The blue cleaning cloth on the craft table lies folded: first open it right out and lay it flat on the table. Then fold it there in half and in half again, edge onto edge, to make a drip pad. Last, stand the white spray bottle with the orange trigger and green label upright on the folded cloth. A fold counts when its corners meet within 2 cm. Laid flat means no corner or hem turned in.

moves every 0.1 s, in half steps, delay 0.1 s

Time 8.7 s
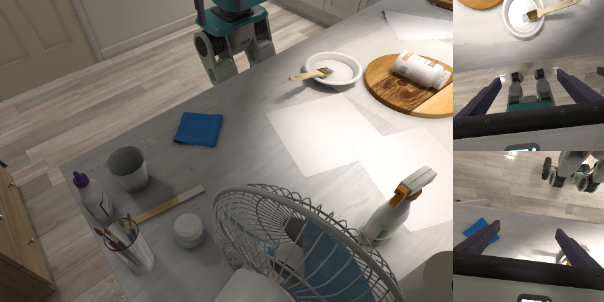C550 R487607474500600500578500562128e415546492 L553583513500600500422500437128e600542565

hold
R500504500 L500504500
R500516500e500516500 L500516500e500516500
R500530500e500532500 L500530500e500532500
R500542500e500542500 L500542500e500542500
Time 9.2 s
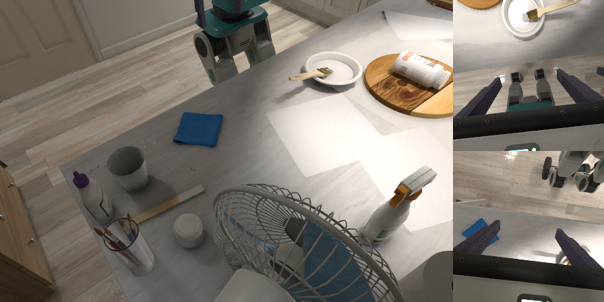C550 R487609474500600500578500562128e415547492 L553585513500600500422500437128e600544565

R501552498e498546499 L500552500e503546499
R500550500e498544499 L500550500e503546499
R500542500e500540500 L501542498e500540500
R500540500e500540500 L500540500e500540500
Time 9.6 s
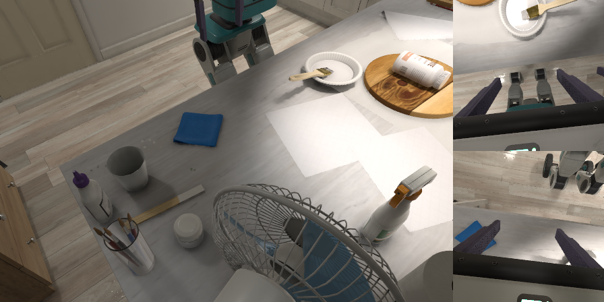C550 R487621474500600500578500562128e415557492 L553597513500600500422500437128e600554565

R500538500e500540500 L500538500e500540500
R500540500e500540500 L500540500e500540500
R499538502e500540500 L500538500e500540500
R499536502e500538500 L500536500e500538500
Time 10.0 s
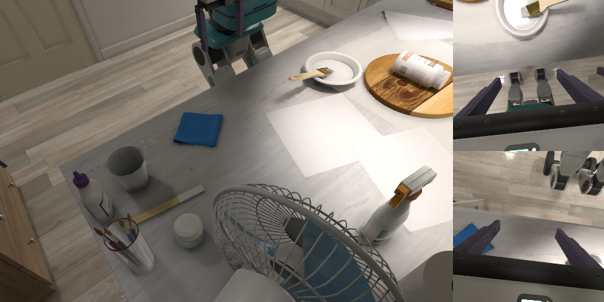C550 R487630474500600500578500562128e415566492 L553606513500600500422500437128e600563565

R500530500e502534501 L500530500e497534501
R500516500e501524503 L500516500e494522501
R500504500
hold
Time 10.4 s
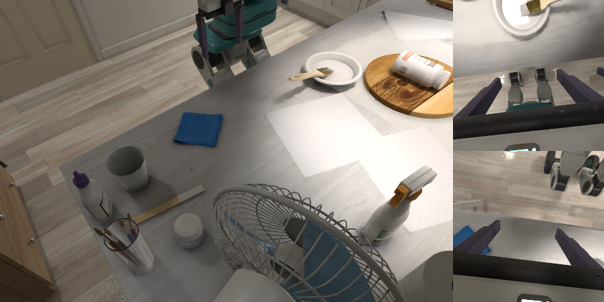C550 R487635474500600500578500562128e415573492 L553611512500600500422500437128e600570565

hold
hold
R499502497500502500495 L500502500
R495506479500506500500
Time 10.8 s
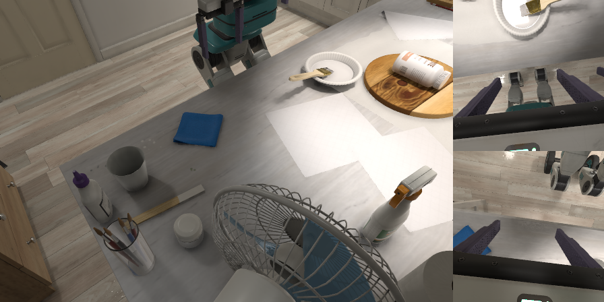C550 R487635474500600500578500562128e415573492 L553611512500600500422500437128e600570565

R488510458500514500486
R480516433500522500500
R477520414500530500486
R474524407500532500500
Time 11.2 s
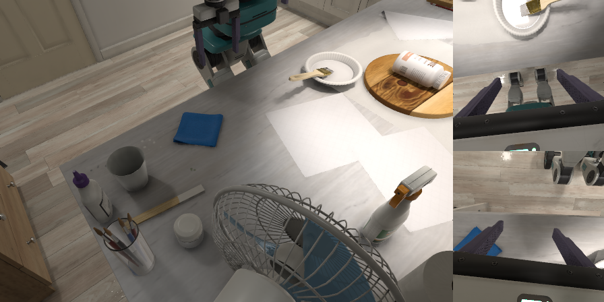C550 R484637463500600500586500551105e415575491 L553611513500600500422500437128e600570565

R474524404497532501491
R474522404497532501500
R474522404500532500490
R474522404500532500500
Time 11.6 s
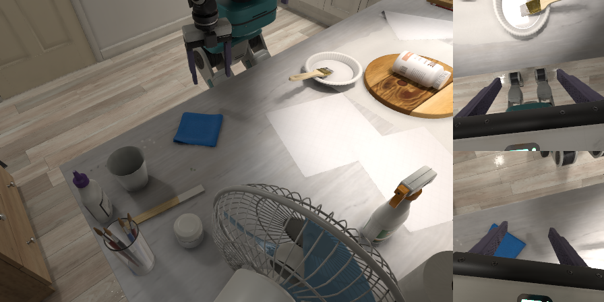C550 R478643442500600501596500528086e418575488 L553611513500600500422500437128e600570565

R474522404497532501490
R475522405497532501500
R476522408497530501495
R482518424497524501500
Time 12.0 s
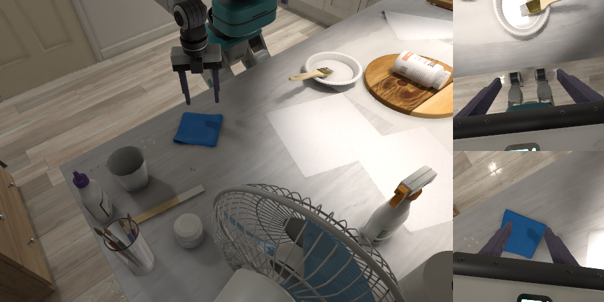C550 R472648421500600502600500504070e428574482 L553611513500600500422500437128e600570565

R487512445497518501500
R495506472
R500500490
hold
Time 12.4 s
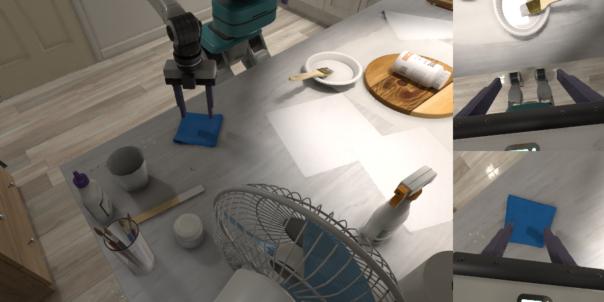C550 R469650411500600501600500493070e436575477 L553611512500600500422500437128e600570565

R502500501
hold
hold
R498514499500504500500
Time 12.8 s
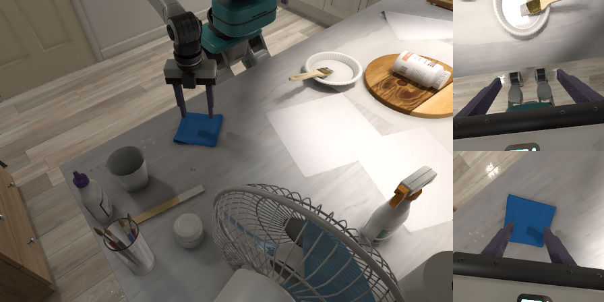C550 R469650411500600500600500493070e436575478 L553611513500600500422500437128e600570565

R498528499500508500500
R498534499500506500500
R499532497500506500500
R499530497500506500500
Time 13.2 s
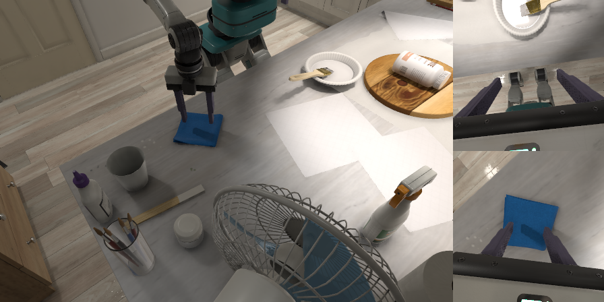C550 R469656411500600500599500489070e436577477 L553611512500600500422500437128e600570565

R499530497498506499500
R500526500498506499500
R499518502500504500500
R500508500
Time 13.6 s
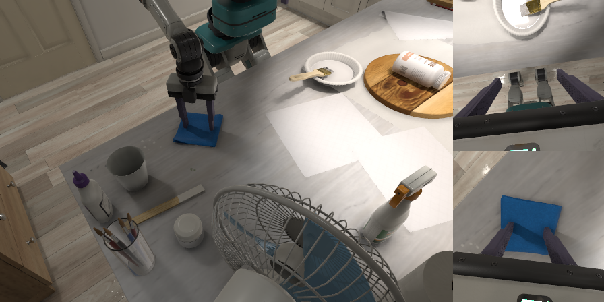C550 R469662411500600500599500484070e436579476 L553611512500600500422500437128e600570565

hold
hold
R500504500
R500508500
hold
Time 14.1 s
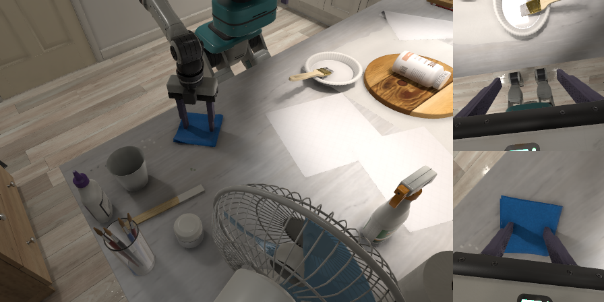C550 R469662410500600500599500484070e436579476 L553611513500600500422500437128e600570565

hold
R505506511500506500500
R513504523500514500500
R519504540501524498500 L500500500
R524504550501530498500
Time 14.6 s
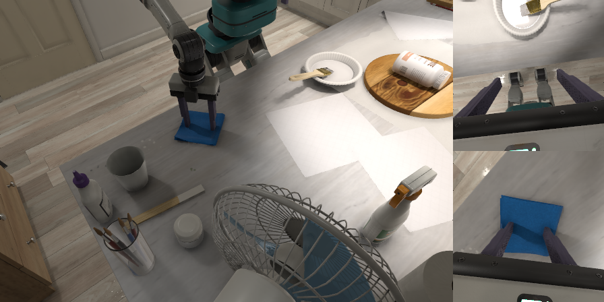C550 R470662413500600499598500479070e435578477 L553611513500600500422500437128e600570565

R526504554501532498500e475492515
R526504554503532499500e478494514
R527504555503532499500
R527504555501532498500
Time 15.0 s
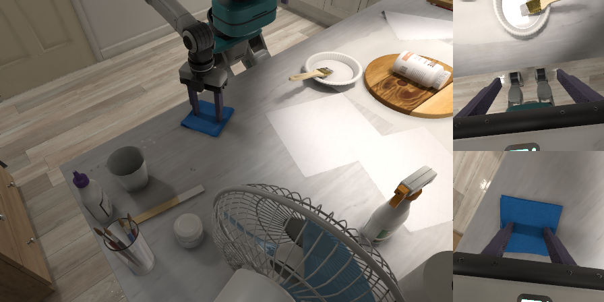C550 R476662424500600500590500457070e430575480 L553611513500600500422500437128e600570565

R526504557501532498500
R526504557501532498500
R527504555501532498500
R527504553503532499500
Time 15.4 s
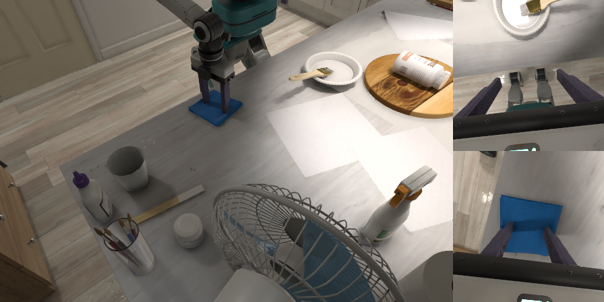C550 R481662434500600500579500439070e428572483 L553611513500600500422500437128e600570565

R521504544503526499500
R515502532500518500500
R508494517500510500500
R500484510501504498490
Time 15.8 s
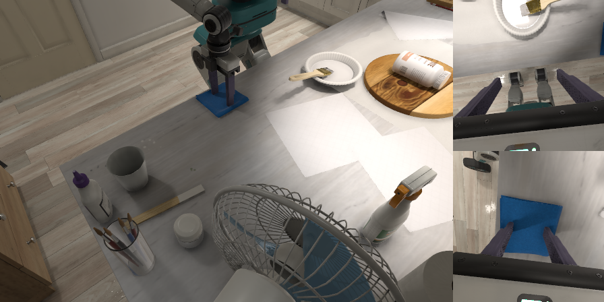C550 R486662444500600500565500424070e429569485 L553611513500600500422500437128e600570565

R486480524501500498490
R474480545500500500460
R468480553
R470482550
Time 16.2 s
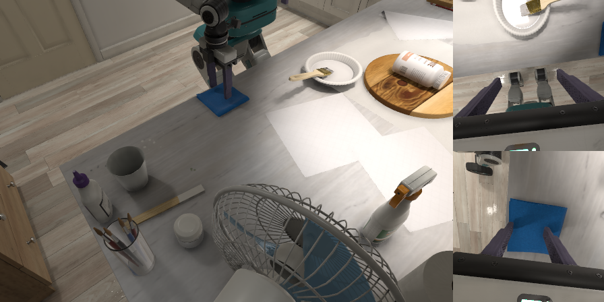C550 R484659451500600500563500422068e423568489 L553611513500600500422500437128e600570565

R481488531
hold
R499500502
hold
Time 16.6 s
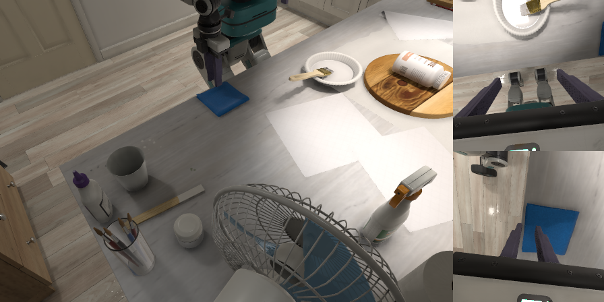C550 R480656458500600499563499422030e416570493 L553611513500600500422500437128e600570565

hold
hold
R501510498
R501520498
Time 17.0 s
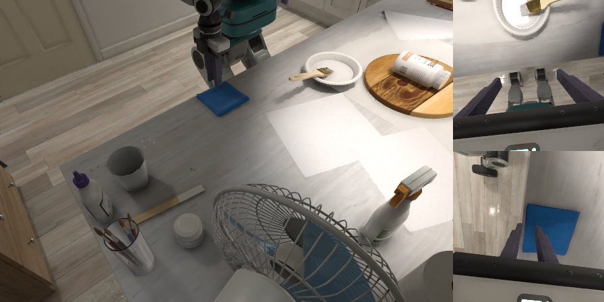C550 R480656458500600500562500422030e416570493 L553611513500600500422500437128e600570565

R498524499
R501524498
R501518498
R500512500
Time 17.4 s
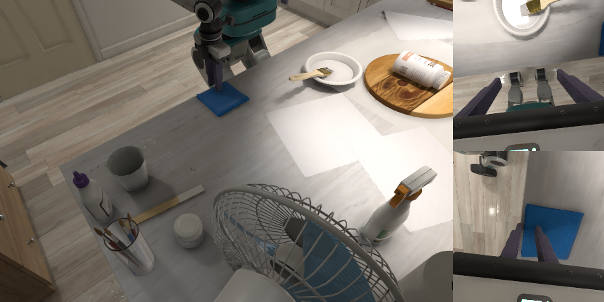C550 R480661457500600500562500422030e417571492 L553611513500600500422500437128e600570565

R500506500
hold
hold
R500500500500500500492
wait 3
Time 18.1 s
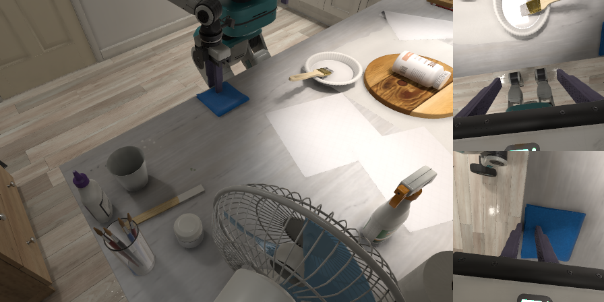C550 R480662457500600500562500422030e417572491 L553611513500600500422500437128e600570565

hold
hold
R501500498500500500490
R503500495
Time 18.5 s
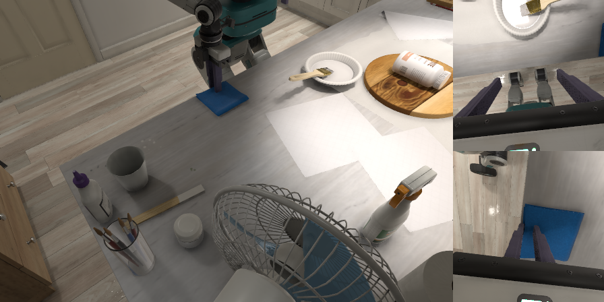C550 R480662457500600500562500422022e417572491 L553611513500600500422500437128e600570565

R507502493500500500494
R507502493500500500494
R506504492
R506506492
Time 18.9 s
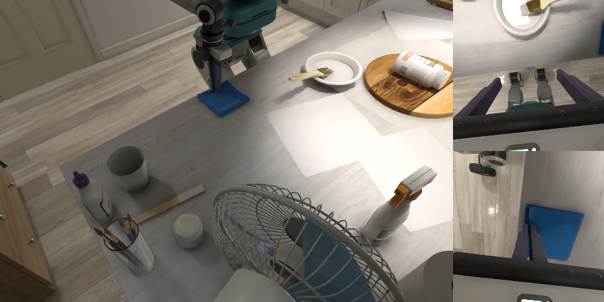C550 R481662456500600500563500422004e418571490 L553611513500600500422500437128e600570565

R505506493
hold
R502502497
R503494495
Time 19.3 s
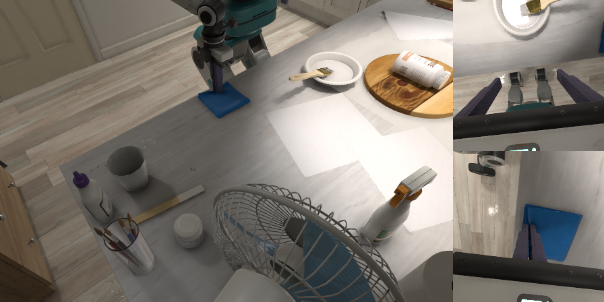C550 R482662455500600500563500422004e420570489 L553611513500600500422500437128e600570565

R506484492
R510472490
R512466486
R513466485
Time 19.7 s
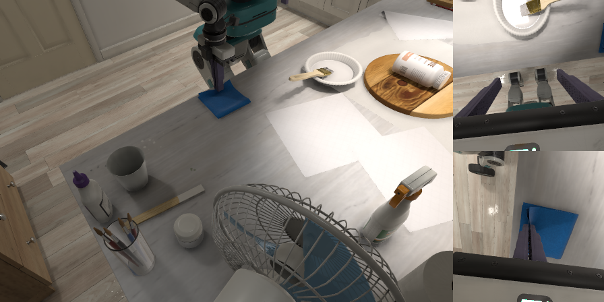C550 R483658453500600500562500422003e421569489 L553611513500600500422500437128e600570565

R510476490
R503488495
hold
hold
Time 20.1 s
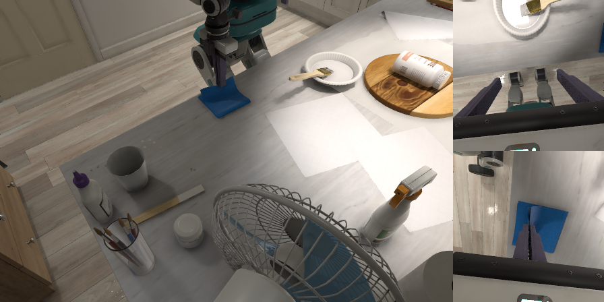C550 R485653451500600500562500422003e424567489 L553611513500600500422500437128e600570565

hold
R514474483498500499500
R529448464
R540446452498500499500
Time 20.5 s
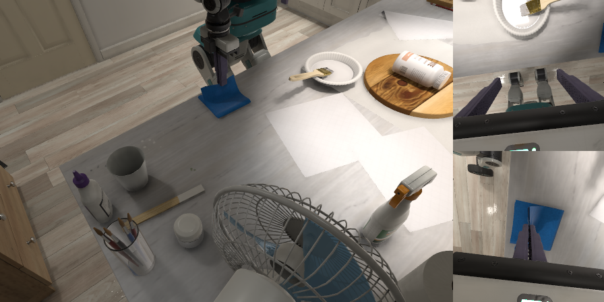C550 R487649448500600499562499422003e425566489 L552611513500600500422500437128e600570565

R543460447497500498500
R548474441
R550486437496500499500
R551502436494500498500
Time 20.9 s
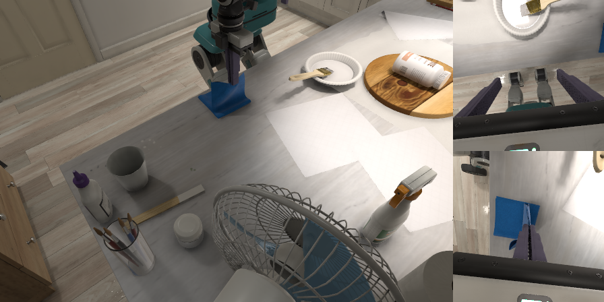C550 R497641436501600498562498422003e438561485 L553611513500600500422500437128e600570565

R550514437e558522469
R548528441495500497500e551536465
R544542443495500497500
R538552448494500498500
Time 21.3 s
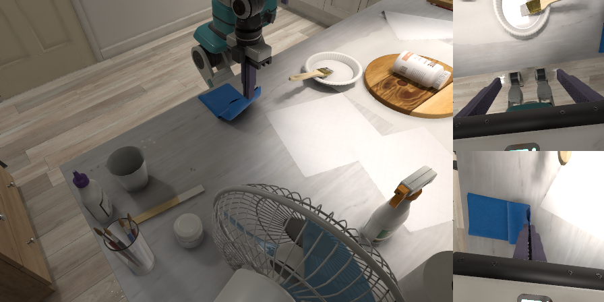C550 R508645422502600495562495422003e452565478 L553611513500600500422500437128e600570565

R533556455494500498500
R525554467
R518550478497500498500
R509538487
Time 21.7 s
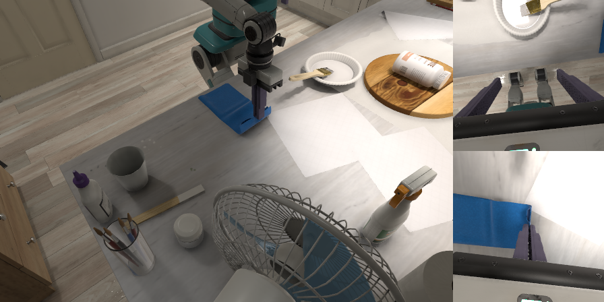C550 R515655414503600493562493422003e463573473 L553611513500600500422500437128e600570565

R503524492498500499517
R501512496
hold
hold
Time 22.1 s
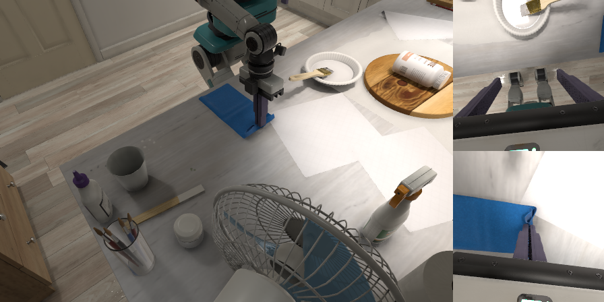C550 R516661412504600492562492422003e465576472 L553611513500600500422500437128e600570565

hold
R500500500
R500498500500500500503
R506498495
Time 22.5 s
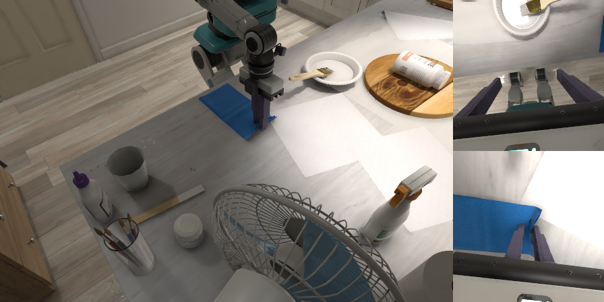C550 R516661412504600492562492422023e465576472 L553611513500600500422500437128e600570565

R511492488500500500506
R511472488
R507450493500502500500
R497452508500512500500
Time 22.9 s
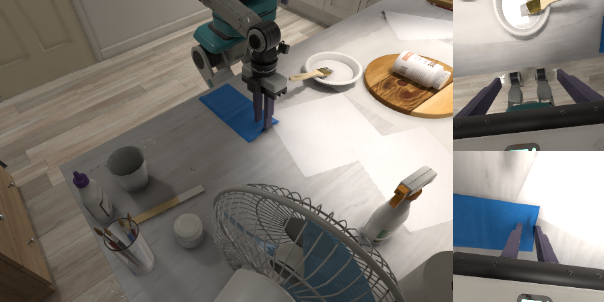C550 R518657410503600492562492422029e467577472 L553611512500600500422500437128e600570565

R486468524500522500500
R477486533503530499500
R477496537503534499503
R477502540503536499500e458488508
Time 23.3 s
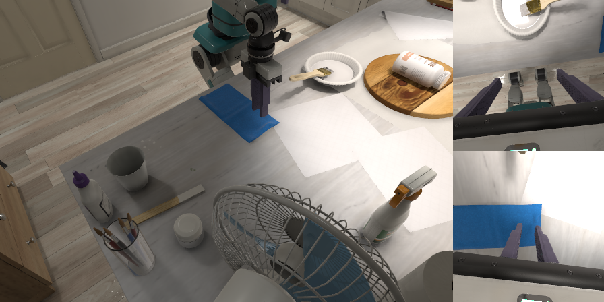C550 R515651416503600493547492412029e463570474 L553611513500600500422500437128e600570565

R477500540504536498500e453496504
R476500539504536498500e461492507
R477500537503536499500e468488512
R478502539504536501500
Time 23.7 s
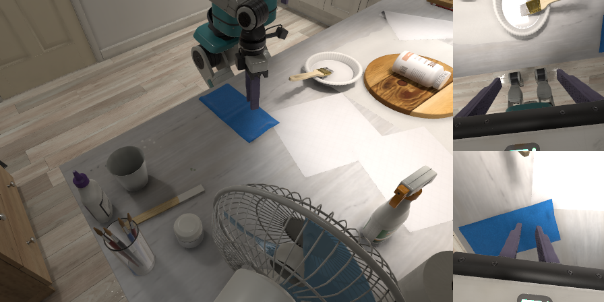C550 R509651425502600494521493402032e454568476 L553611513500600500422500437128e600570565

R477502540504536501500
R477500540503536499500
R476500539504536498500
R477502537506536499500
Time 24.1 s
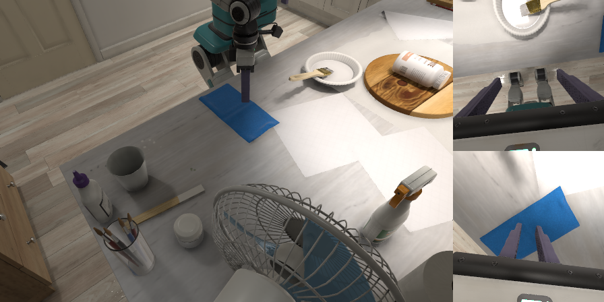C550 R505651433501600495493495400032e447564480 L553611513500600500422500437128e600570565

R478502539504536501500
R478500539503534499500
R477500540503534499500
R477502540504536501500
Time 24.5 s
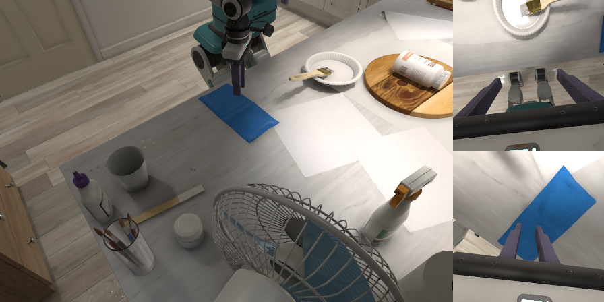C550 R499652442501600497466498406032e441562484 L553611513500600500422500437128e600570565

R478502539504536501500
R477500537503536499500
R477500537503536499503
R478500539504536501500
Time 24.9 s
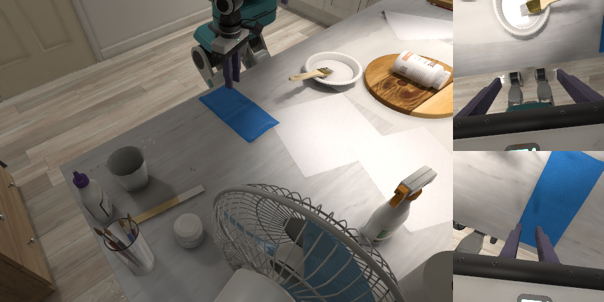C550 R495652450501600499444500417032e435559488 L553611513500600500422500437128e600570565

R478502539504534501500
R483502532503528499500
R488500521503520499500
R495500511
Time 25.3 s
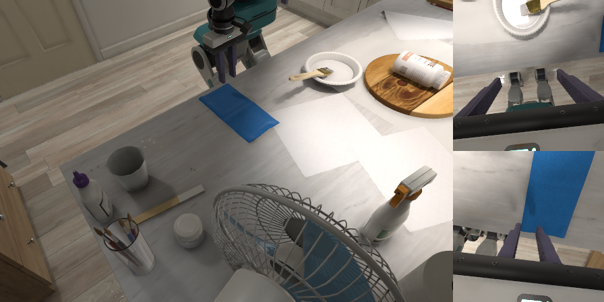C550 R490652458502600501424502435035e430557493 L553611513500600500422500437128e600570565

hold
R499500502500500500500
hold
hold
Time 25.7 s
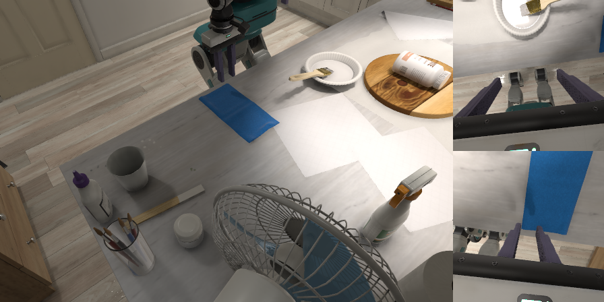C550 R490652459502600501422502437035e429557494 L553611513500600500422500437128e600570565

R497528491
R496552485
R495548489
R498530496
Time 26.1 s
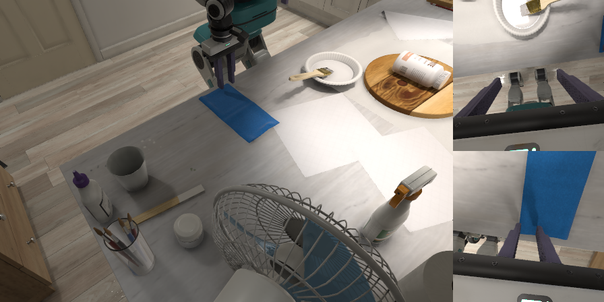C550 R489659457502600502422503437035e430559492 L553611512500600500422500437128e600570565

R498518499
R500512500
R500506500
R500504500500500500497
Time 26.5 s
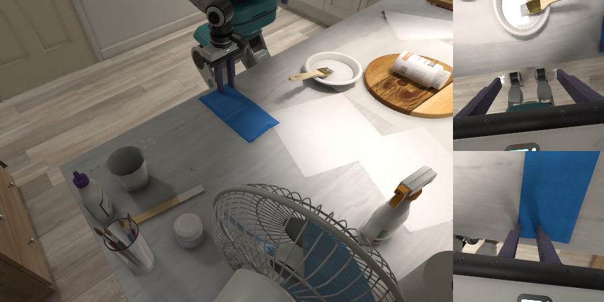C550 R489663457502600501422502437035e431560490 L553611513500600500422500437128e600570565

hold
hold
hold
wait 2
R500504500501500498493
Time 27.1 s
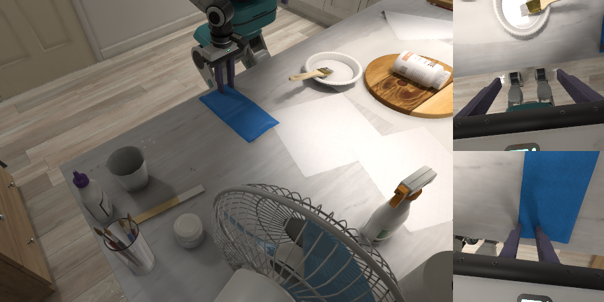C550 R489663457502600501422502437032e431560490 L553611513500600500422500437128e600570565

hold
hold
hold
R500504500500500500492
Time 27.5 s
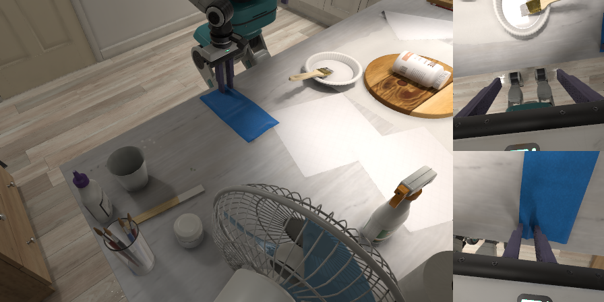C550 R489663457502600501422502437025e431560490 L553611513500600500422500437128e600570565

R497504498
R493504495500500500494
R492504494
R493504495501500498494
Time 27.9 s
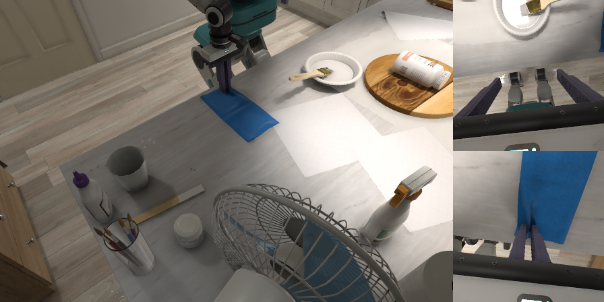C550 R488663456502600501422502438012e430560490 L553611513500600500422500437128e600570565

R493504495500500500494
R492504494
R490504493
R490504493
